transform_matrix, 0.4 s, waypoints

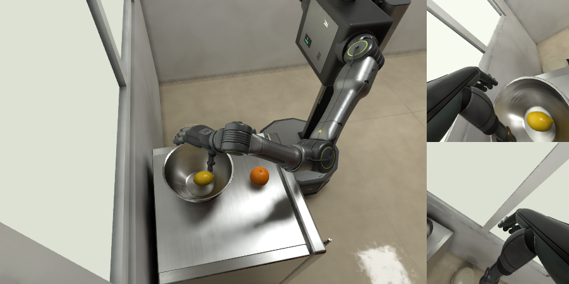R 707 75 626, 0 0 -100, 100 0 0, 114, tips 18 -13 147, 25 124 148, 5 125 149, -15 125 145, -33 123 122. L 746 470 208, 26 -3 -96, -48 86 -16, 114, tips 17 13 147, 25 -124 148, 4 -125 149, -15 -126 145, -34 -123 122. Camera 779 982 946, -10 -59 -80, -98 18 -1
right matrix: 0.000 1.000 -0.003 0.707 1.000 0.000 -0.002 0.075 -0.002 -0.003 -1.000 0.626; gripper: 0.114; thumb: 0.018 -0.013 0.147; index: 0.025 0.124 0.148; middle: 0.005 0.125 0.149; ring: -0.015 0.125 0.145; little: -0.033 0.123 0.122
left matrix: -0.835 -0.484 0.261 0.746 -0.507 0.861 -0.027 0.470 -0.211 -0.155 -0.965 0.208; gripper: 0.114; thumb: 0.017 0.013 0.147; index: 0.025 -0.124 0.148; middle: 0.004 -0.125 0.149; ring: -0.015 -0.126 0.145; little: -0.034 -0.123 0.122

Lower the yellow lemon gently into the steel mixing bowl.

done
